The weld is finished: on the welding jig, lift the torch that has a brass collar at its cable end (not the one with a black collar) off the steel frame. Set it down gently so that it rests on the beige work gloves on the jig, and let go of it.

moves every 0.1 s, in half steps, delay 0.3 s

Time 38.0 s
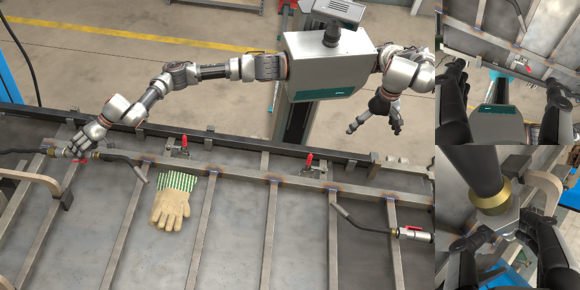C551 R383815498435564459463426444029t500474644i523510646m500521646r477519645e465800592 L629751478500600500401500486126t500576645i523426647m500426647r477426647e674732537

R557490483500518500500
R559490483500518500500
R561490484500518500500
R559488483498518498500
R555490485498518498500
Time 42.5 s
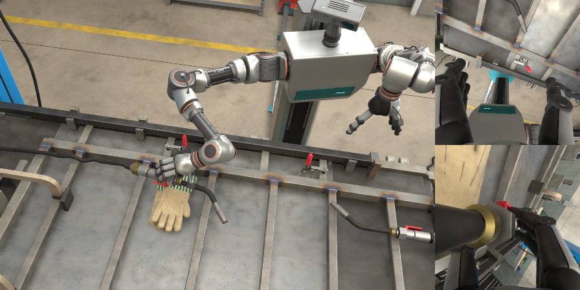C551 R462816474420560504441424471030t500475644i523509646m500523647r477517645e474778552 L629751478500600500401500486126t500576645i523426647m500426647r477426647e675732537

R539494480500516500500m500478491r500493497e537464452
R539490480500518500500t500524489i500488494m500482494e539466452
R539492480500518500500e541468452
R537494480500518500500e543472454
R535494480500520500500
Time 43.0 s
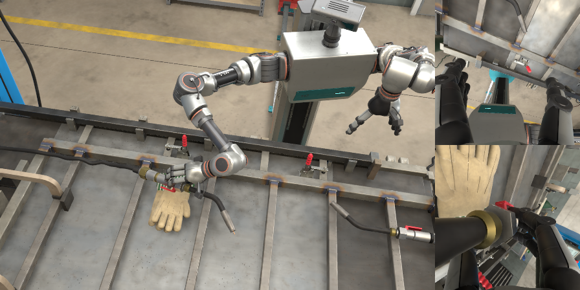C551 R469817470421559514439424478028t500478643i523509646m500524647r477511643e482771540 L629751478500600500401500486126t500576645i523426647m500426647r477426647e674732537

R531496482502520500500e545482457
R527498482502520500500e546482459
R525496481500520500500
R523494483500520500500e544492465
R521494485500520500500
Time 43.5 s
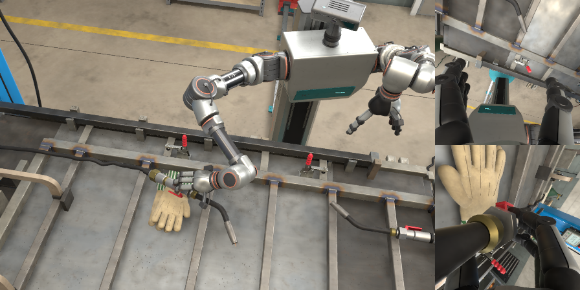C551 R476818465423558527438423485028t500479643i523509646m500524647r477509642e493766529 L629751478500600500401500486126t500576645i523426647m500426647r477426647e675731537

R517494487500520500500e538496472
R513496489500518498500 Le500500500
R511496491500518498500e535500476
R511496491500518500500
R511492489498518500500e535502476
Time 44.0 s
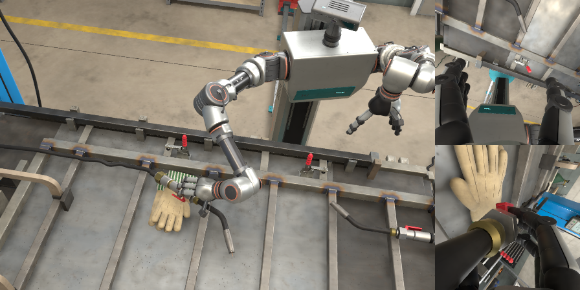C551 R479819461427557538437423493028t500479643i523510646m500524647r477509642e502766521 L629751478500600500401500486126t500576645i523426647m500426647r477426647e675732537

R507494490498518498500
R504494494500516498500e531506480
R504496496500516500500
hold
hold
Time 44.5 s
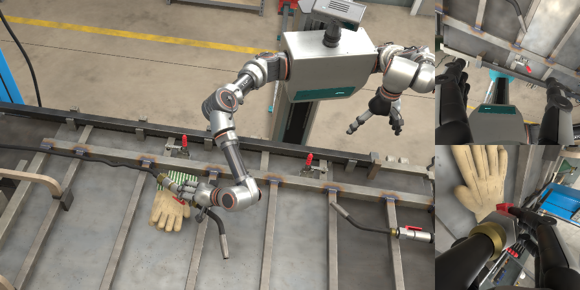C551 R479819458431556546437423500028t500479643i523510646m500524647r477509642e510767515 L629751478500600500401500486126t500576645i523426647m500426647r477426647e674732537

hold
hold
R506492500
hold
hold
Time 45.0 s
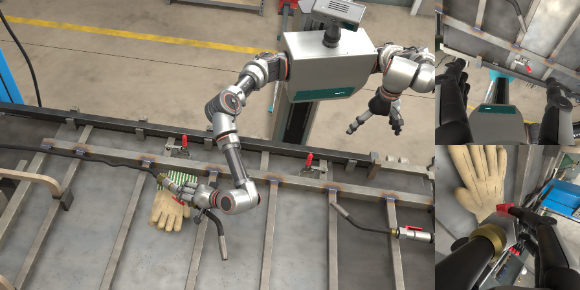C551 R479820458432556547437422501028t500479643i523510646m500525647r477509642e511768514 L629751478500600500401500486126t500576645i523426647m500426647r477426647e674732537

hold
hold
hold
Rm500479493
hold
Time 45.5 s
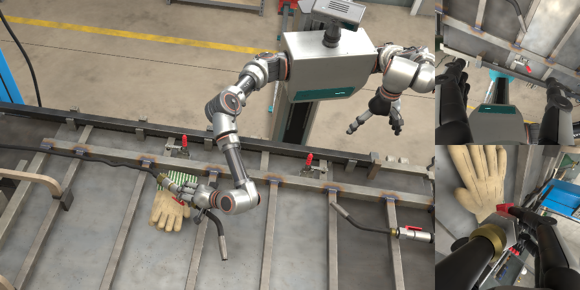C551 R479820458432556547437422501028t500479643i523510646m500525647r477509642e511768514 L629751478500600500401500486126t500576645i523426647m500426647r477426647e674732537

R506490502
R506490506500504498500
R504488508500502498500
R503488510500502498500
R501488512500500498500
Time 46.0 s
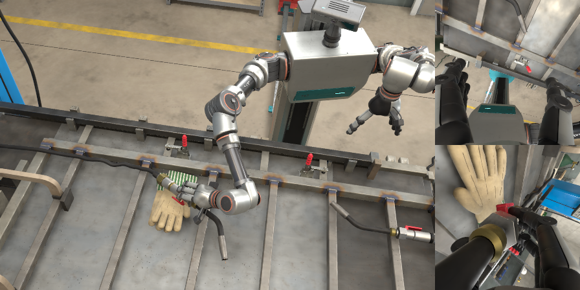C551 R479819459431555547437422500028t500479643i523510646m500525647r477509642e511767515 L629751478500600500401500486126t500576645i523426647m500426647r477426647e674732537

R499490514500498500500
R495494516500498500500
R491496518500498500500e483488515
R487498519502496500500
R485500519502494500500t500522491i500486494
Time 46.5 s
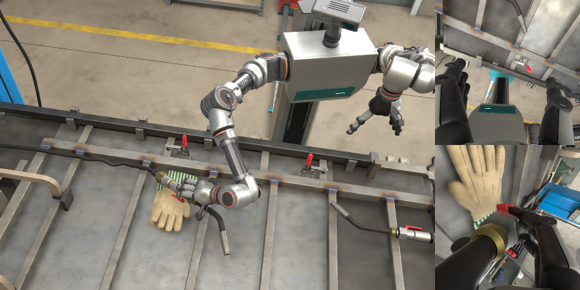C551 R478818462428555543438422496028t500479643i523510646m500525647r477509642e506765518 L629751478500600500401500486126t500576645i523426647m500426647r477426647e674732537

R485500517502494500500
R487500515502494500500
R491502514502494500500
R493502512
R495502510500498500500
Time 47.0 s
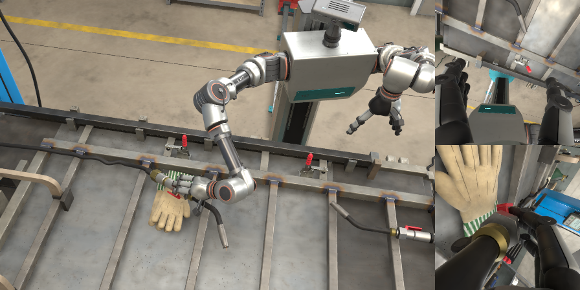C551 R474820466425553539439422490027t500479643i523509646m500524647r477509642e500764524 L629751478500600500401500486126t500576645i523426647m500426647r477426647e674732537

R500502506
R502498504500500500500
hold
R504494500500502500500
hold
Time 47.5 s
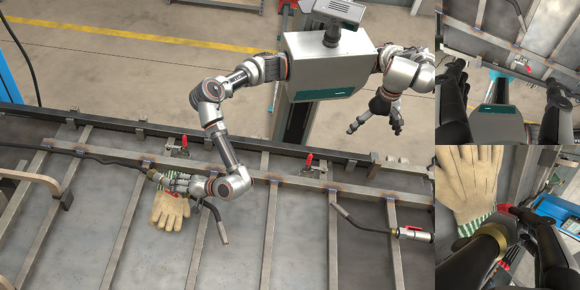C551 R472821468423553537440421487027t500479643i523509646m500524647r477509642e497764526 L629751478500600500401500486126t500576645i523426647m500426647r477426647e674732537

hold
hold
hold
hold
hold
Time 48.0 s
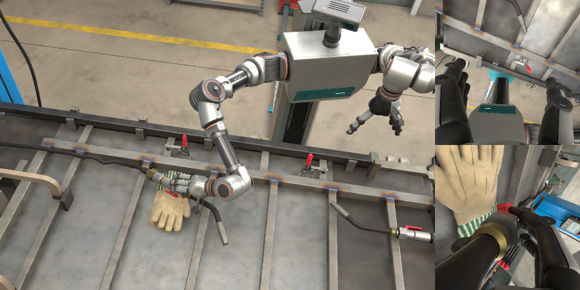C551 R472821468423553537440421487027t500479643i523509646m500524647r477509642e497764526 L629751478500600500401500486126t500576645i523426647m500426647r477426647e674732537

hold
hold
hold
hold
R502498502
